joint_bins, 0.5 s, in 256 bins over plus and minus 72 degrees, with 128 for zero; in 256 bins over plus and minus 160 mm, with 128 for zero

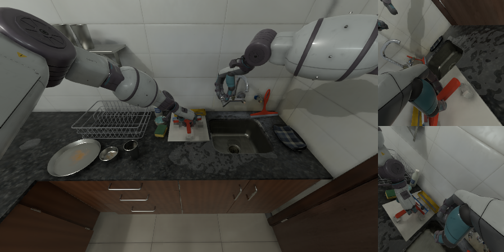R joints 130 51 -108 105 80 -55 39, 761 -177 335, 0 0 -100, 93 36 0, 38, tips 21 29 153, 34 87 154, 9 87 154. L joints 125 18 -143 81 5 18 73, 815 6 83, 29 -4 -96, -4 100 -5, 17, tips 21 -40 153, 29 -79 154, 5 -77 154. Torso joints 508. Base. Head 0 42. Camera 180 0 645, 74 0 -67, 0 -100 0

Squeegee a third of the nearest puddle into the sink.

128 128 128 128 128 128 128 81 128 128 128 128 128 128 128 128 128 126 128 129 127 128 127 127 5 127 128 128 128 128 128 128 128 128 128 128 128 128 128 128
